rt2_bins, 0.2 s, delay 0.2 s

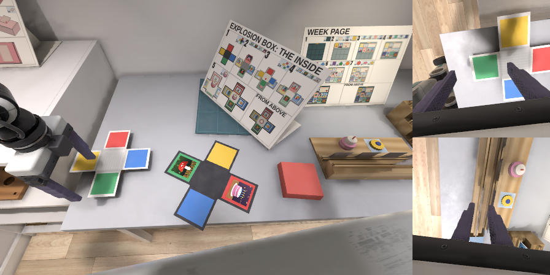R 279 -658 165, 15 -2 -99, 97 -17 15, 28. L 398 278 116, 0 0 -100, 99 -11 0, 108. Base. Head -10 54. Camera 142 -13 565, 58 -10 -81, -17 -98 0

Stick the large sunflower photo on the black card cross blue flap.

0 129 128 116 128 128 128 199 128 128 128 128 128 128 39 128 128 128 128 128
